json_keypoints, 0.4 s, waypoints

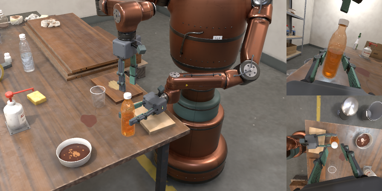R 699 -270 257, 0 0 -100, 92 -39 0, 52. L 699 -270 90, 82 -57 0, -57 -82 0, 55. Camera 1652 -14 857, -81 -17 -56, -21 98 2
{"right": {"points": [699.1, -270.7, 376.9, 666.1, -256.3, 256.8, 732.6, -284.6, 256.9]}, "left": {"points": [600.5, -200.9, 89.8, 677.5, -300.3, 89.7, 720.3, -238.9, 89.9]}}

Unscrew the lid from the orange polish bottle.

{"right": {"points": [699.2, -271.0, 366.1, 667.8, -256.6, 246.1, 731.0, -284.9, 246.1]}, "left": {"points": [600.1, -201.0, 90.2, 678.1, -298.9, 90.2, 718.9, -240.7, 90.4]}}
